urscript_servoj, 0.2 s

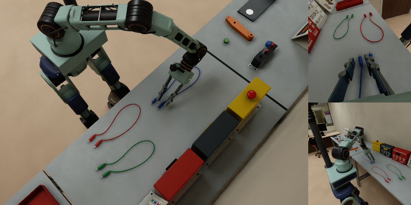R joints -30 70 17 76 -53 86 -20, 475 151 40, 2 -79 -61, -100 -2 0, 34. Torso joints 399. Base. Camera 823 -237 1174, -30 28 -91, 73 69 -3
servoj([-0.5175, 1.2171, 0.2954, 1.3331, -0.9246, 1.4934, -0.3560])
rq_move(193)
set_torso([0.399])
set_base([0.000, 0.000, 0.0000])

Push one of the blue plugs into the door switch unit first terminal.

servoj([-0.5128, 1.2353, 0.2883, 1.3342, -0.9314, 1.4711, -0.3492])
set_base([0.000, 0.000, 0.0001])
